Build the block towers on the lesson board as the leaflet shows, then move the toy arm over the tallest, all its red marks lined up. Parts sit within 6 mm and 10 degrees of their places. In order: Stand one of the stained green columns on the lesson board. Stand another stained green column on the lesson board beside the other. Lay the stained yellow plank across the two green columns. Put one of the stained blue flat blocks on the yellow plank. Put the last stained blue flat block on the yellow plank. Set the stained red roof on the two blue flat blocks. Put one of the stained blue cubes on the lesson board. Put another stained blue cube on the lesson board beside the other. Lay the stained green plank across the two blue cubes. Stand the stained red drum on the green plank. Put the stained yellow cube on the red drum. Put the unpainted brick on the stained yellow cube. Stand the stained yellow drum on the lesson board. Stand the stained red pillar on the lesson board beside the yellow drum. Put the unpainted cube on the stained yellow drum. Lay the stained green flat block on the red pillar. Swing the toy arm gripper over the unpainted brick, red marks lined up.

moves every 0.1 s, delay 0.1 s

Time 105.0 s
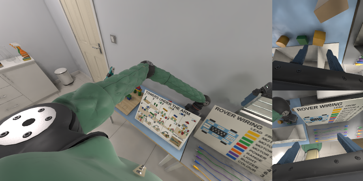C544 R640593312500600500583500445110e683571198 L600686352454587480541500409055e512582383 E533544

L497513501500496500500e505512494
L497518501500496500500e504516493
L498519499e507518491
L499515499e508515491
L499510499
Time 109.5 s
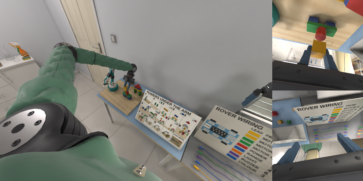C544 R641593312500600500583499445110e685571198 L473664424468586461577500436034e392557390 E533544

hold
hold
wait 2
L499499498
hold
hold
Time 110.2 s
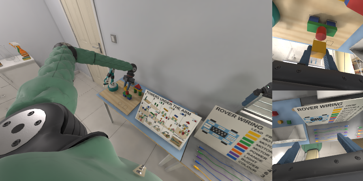C544 R641593311501600500583499445110e685571197 L473664424468586461577500436034e391557390 E533544

hold
L502507500
L504515501501499500500
L503515500
L501509499
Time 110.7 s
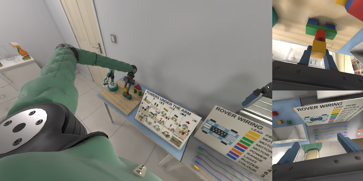C544 R641593311501600500583499445110e685571198 L474669424468587461578500437034e393559391 E533544

L500503499
L500499499500500500518
hold
hold
L500499499
hold
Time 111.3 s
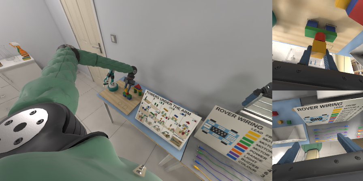C544 R641593311501600500583499445110e685571197 L474671424468587461578500437034e394560391 E533544

hold
hold
hold
L500496499
L500487498
L501478498
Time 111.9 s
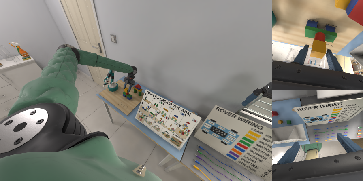C544 R641593311500600500583499445110e684571197 L474671424468587461578500437052e394560391 E533544

L504471497500501499500e502491501
L510471495500503499500e506490503
L522481493501505498500e517493508
L535493490501508497491
L545500488501511496500
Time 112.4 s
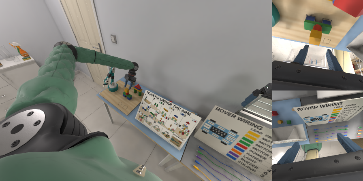C544 R641593311501600500583499445110e685571198 L479659423469588463575499434052e394555391 E533544

L550504486501512495500
L550506485501512495500e543506515
L552505484501513494500e547504515
L552504483501513494500
L550505483501512495500
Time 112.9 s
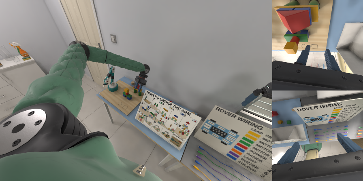C544 R641593311500600500583499445110e684571197 L505662415469591472558494419043e411556397 E533544

L550505485501512495500
L549506486501512494500e546507508
L549506485502512494500
L550505483502512494500
L550507482501512494500e547513503
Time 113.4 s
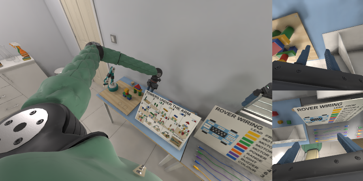C544 R641594311500600500583499445110e684571197 L532666407472594480537491408043e432560401 E533544

Re500504507 L550507481501513495500e549511501
L549506480501513494500e547511500
L547506479501512494500e545510499
L546503480502512494500
L545504479502513495500
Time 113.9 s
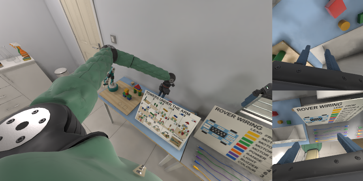C544 R641594311500600500583500445110e683571197 L559670397478597488514490401043e454564402 E533544

L547501480501512494500
L548503479501512494500e546512492
L547503479501512494500e545509491
L545503477501512494500e543509490
L543505475501512494500
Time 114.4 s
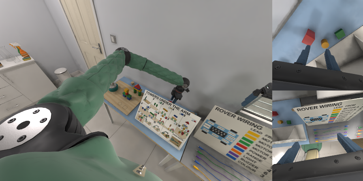C544 R640594311500600500583500445110e683571198 L585672386485599494490492401043e476567399 E533544

L542504475502512494500
L545505474502513494500e543514485
L547505474501513495500e546513482
L548504475501512495500e546513480
L542503478501510495500e540513481
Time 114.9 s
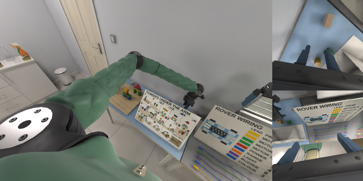C544 R640593311500600500583499445110e683571198 L609675372494600498466496406043e496572393 E533544

L530502484501508496500
L519501489501506497500
L508500496
hold
hold
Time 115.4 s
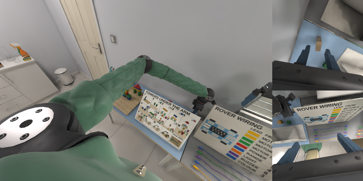C544 R640593312500600500583500445110e683571199 L624677365499600500454500411043e508575387 E533544

hold
hold
hold
L498498500
L497498500
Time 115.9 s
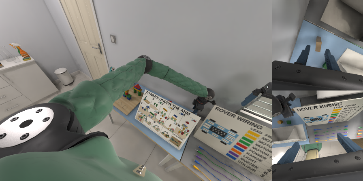C544 R640593312500600500583500445110e683571198 L624677365500600500454500411043e508575387 E533544

hold
hold
hold
L499501499500497499500
L499505499500493499500
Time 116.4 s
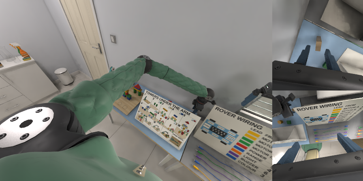C544 R640593312500600500583500445110e683571198 L624677365500600500454500411043e507575387 E533544

L498512499500492500500
L498519499500493500500
L498524499500496500500e510519491
L498525499e509517491
L499517499
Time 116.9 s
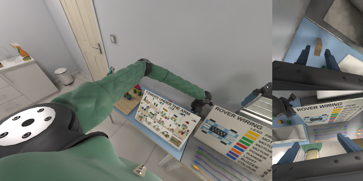C544 R640594312500600500583500445110e683571198 L624686364500600500464500407043e508580386 E533544

L499511500
L499504500
hold
hold
L499498499500500500465
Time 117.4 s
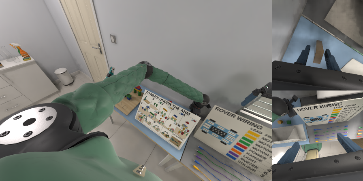C544 R640594312500600500583500445110e683571198 L624692364500600500465500406043e509583385 E533544

hold
hold
hold
hold
hold
L498492500
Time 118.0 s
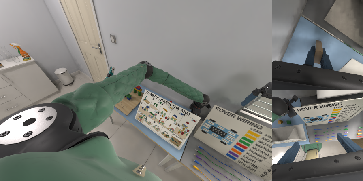C544 R640594312500600500583500445110e683571198 L624692364500600500465500406017e509583385 E533544

L498481499
L493468501500498499500
L485460506500496500500e487481510
L474460514500493500500e478479514
L463470519500491500500e469484516
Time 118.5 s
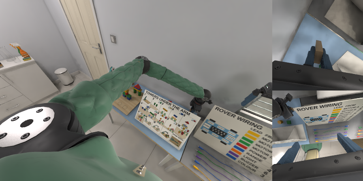C544 R640594312500600500583500445110e683571198 L620678366500600500468500405017e504577388 E533544

L454480524499489500500e460490517
L451484526499488500500e459493515
L451483527500488501500e458491513
L451483524500488501500e459492511
L452484523500488500500e455491510
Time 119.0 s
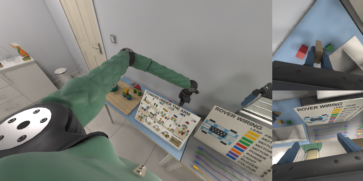C544 R640594311500600500583500445110e683571198 L596668379500600500489500401017e481568398 E533544

L452485523500488500500e455493508
L452487523500488500500e456494506
L451488523499488501500e456495504
L449487523499488501500e454495502
L448487523500488500500e453493500
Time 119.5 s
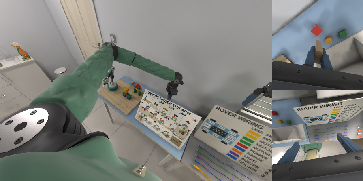C544 R640592311500600500583500445110e683571198 L571660392500600500512500401017e454560402 E533544

L447489522500488500500
L448489521500488500500
L448490520500488501500e455498494
L447492518500488501500e457496493
Re500503506 L446494518500488500500e456497490
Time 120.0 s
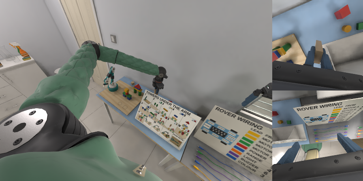C544 R641594311500600500583500445110e684571197 L543656404500600500534500406017e426558401 E533544

L447497518500488500500e458500489
L448495518500488500500e461497488
L449498516500489500500
L449496517500489500500
L448497516500488501500
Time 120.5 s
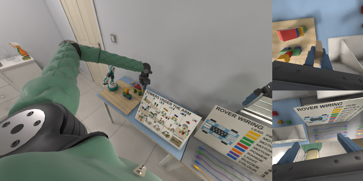C544 R641592311500600500583500445110e684571198 L515653414501600500554500416017e399555393 E533544

L446497516500488501500e463499482
L447496516500488500500e467498482
L449495516500488500500e468500481
L451496513500489500500e470502481
L459496510500491500500e478501485
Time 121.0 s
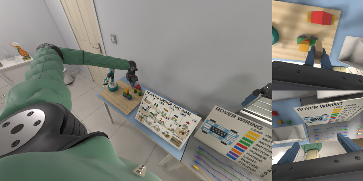C544 R641594312501600500583499445110e685571198 L487653424501600500572499430017e376556382 E533544

L469496507500493501500
L482496503
hold
L499498499
hold
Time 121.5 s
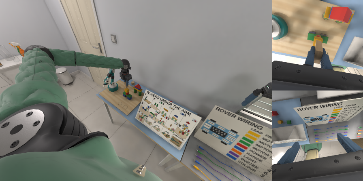C544 R641593312501600500583499445110e685571198 L476652427500600500577500436017e367556375 E533544

hold
hold
hold
L502497498500499500500
hold
hold
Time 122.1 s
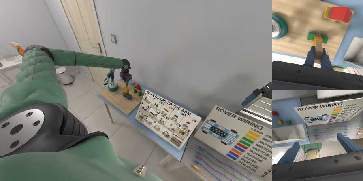C544 R641593312501600500583499445110e685571198 L476651427500600500577500437017e366556375 E533544

hold
L499507497
L497515495
L497516496
L498510498
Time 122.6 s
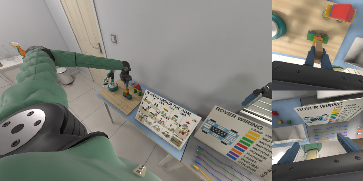C544 R641593312501600500583499445110e685571198 L475656426500600500577500437017e367557375 E533544

L500504499
L500499499501500500518
hold
hold
hold
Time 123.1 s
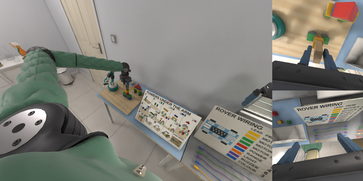C544 R641593312501600500583499445110e685571198 L475658426500600500577500437035e367557375 E533544

L500497499
L500488498
L500477497
L500467497500501500500e499492500
L503464496499502500526e501491502
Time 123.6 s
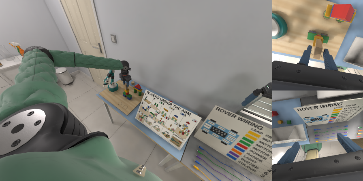C544 R641593312501600500583499445110e685571198 L475652425500600501577500437035e366557374 E533544

L515471493499504502500e513492510
L528485489499507504500e527496521
L539496486498510505500e541496529
L546503484497512506500e549496533
L549505482498513507500e556498534
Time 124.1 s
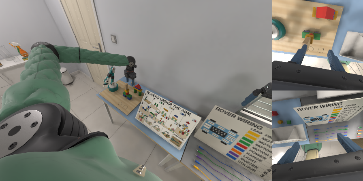C544 R642593312501600500583499445110e685571198 L488643421495600498569502427061e373553380 E533544

L550507480498514507500e561500533
L549507480498514506500e561501529
L549507479498514506500e564501527
L546509479498513507500e563505523
Re499504506 L545511479498513507500e565505520
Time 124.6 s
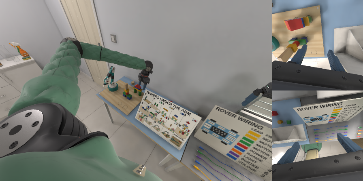C544 R641593311501600500583499445110e684572198 L514648410481598497547507412061e402553394 E533544

L545516479497514507500e567509517
L547513479497514506500e569507514
Re500499505 L546518476498513506500e569512511
L544518476498513506500e569515506
Re500501505 L542520475498514506500e568516502
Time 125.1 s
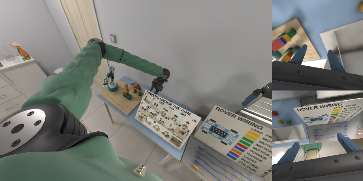C544 R641594311500600500583499445110e684572198 L538657398468595499523507403061e434555402 E533544

L539520475498513506500e566517499
L539521473498513506500e565518496
L539518473498513506500e565518492
L538521473498514506500e564520489
L537522475498514506500e562520486
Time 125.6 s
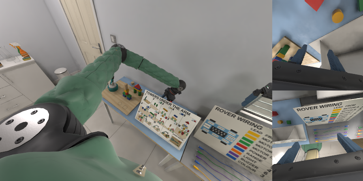C544 R641594311500600500583500445110e683572198 L560669384457590505497504400061e468563401 E533544

L532526480498512505500
L524527485498508504500
L513525491499505502500
L504518496
L499509499
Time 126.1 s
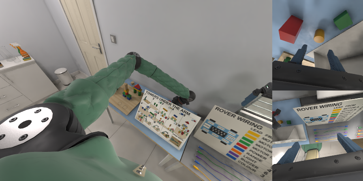C544 R640594311500600500583500445110e683571198 L573683376451586510481500402061e490573395 E533544

hold
L499499500
hold
hold
hold
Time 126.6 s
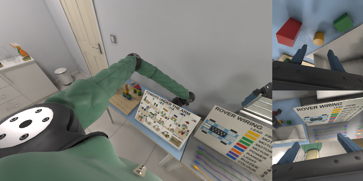C544 R640594311500600500583500445110e683571198 L573685376451587510481500402061e491574394 E533544

L498499500
L497499501
hold
hold
hold
L499505499500504500500
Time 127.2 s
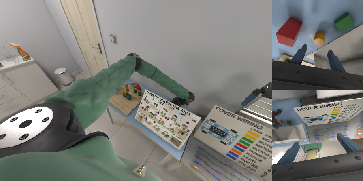C544 R640593311500600500583500445110e683571198 L573685376451587510481500402061e491574394 E533544

L498513500500507500500e511508495
L499521500500505500500e513513493
L500525501500503500500
L499521500
L498513499
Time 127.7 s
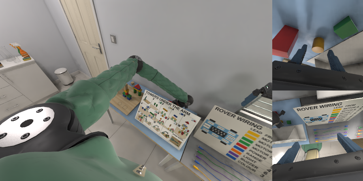C544 R640594311500600500583500445110e683571198 L573694377452587513473500404061e494579393 E533544

hold
L499500500
L499498500500500499463
hold
hold
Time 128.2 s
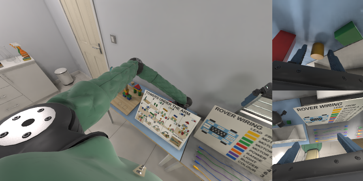C544 R640594311500600500583500445110e683571198 L573697376452587513473500404061e494581392 E533544

hold
hold
hold
L499497499
L498488500
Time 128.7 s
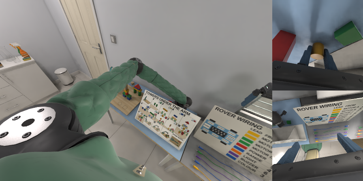C544 R640594311500600500583500445110e683571198 L573697376452587513473500404033e494581392 E533544

L496477502
L489467508e490481507
L480461514e482475510
L471458519500501501500
L466462520500502501500
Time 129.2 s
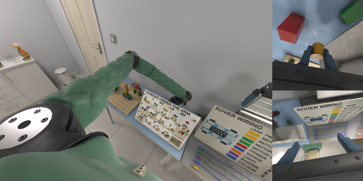C544 R640593311500600500583500445110e683571198 L567682381453587514473500404033e487571396 E533544

L462464521
L461465522500501500500e465477508
Re500504503 L463466523500502500500
L466466523e467479505
Re500505506 L463466525500501501500e464480503
